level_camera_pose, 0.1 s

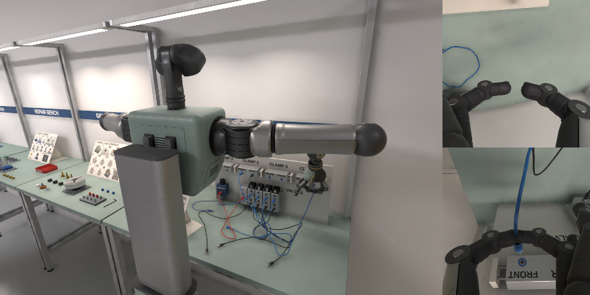R 405 564 1000, 11 97 23, -91 1 42, 0, tips 0 -8 128, 23 78 145, 0 4 130, -23 78 145. L -340 592 1383, 5 100 5, -67 0 75, 11, tips 0 15 129, 23 -103 129, 0 -14 130, -23 -103 129. Base. Camera 793, -2 31 95, 100 5 0
R601641500511597523409501542000t500500500i500500500m500500500r500500500 L415648596505600505433500575011t500500500i500500500m500500500r500500500 B500500500

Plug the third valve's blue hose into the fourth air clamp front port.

R601639502510597524407500537000t500507495i500499500m500488492 L415648596505600505433500575012
